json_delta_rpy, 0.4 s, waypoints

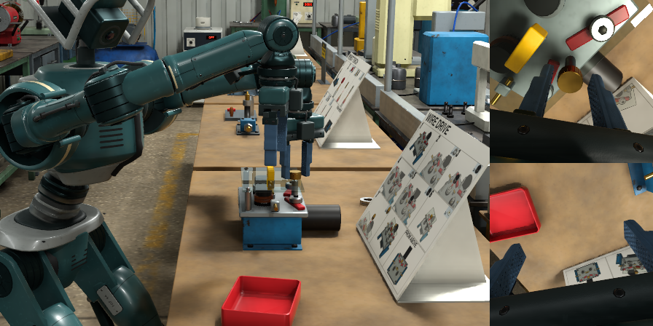R 559 -182 237, 0 0 -100, -24 97 0, 110. L 498 80 135, 0 0 -100, 59 81 0, 40. Base. Camera 1095 -1500 554, -40 89 -23, 91 41 1

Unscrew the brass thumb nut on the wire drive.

{"right": {"position": {"x": 0.0, "y": -0.1, "z": 0.0}}, "left": {"position": {"x": -0.4, "y": -0.5, "z": 0.1}, "grip": 0.02}, "base": {"forward": 0.0, "left": -0.2, "turn_left": 0.0}}
